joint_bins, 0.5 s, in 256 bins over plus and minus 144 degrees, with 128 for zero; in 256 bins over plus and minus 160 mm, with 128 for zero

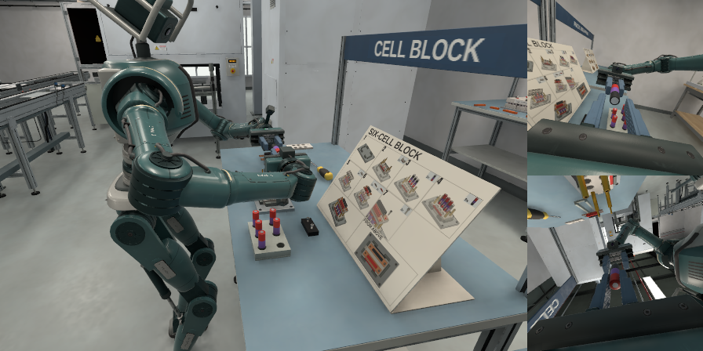R joints 43 76 -63 103 -7 64 -107, 387 -204 205, 0 100 0, -100 0 0, 17. L joints 41 22 -60 106 -74 29 -55, 386 -141 205, 0 -100 0, -100 0 0, 34. Torso joints 435. Base. Camera 208 -950 484, 16 89 -42, 98 -18 -1

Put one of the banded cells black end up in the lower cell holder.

128 128 128 128 128 128 128 0 129 125 126 126 126 127 130 79 128 128 128 128
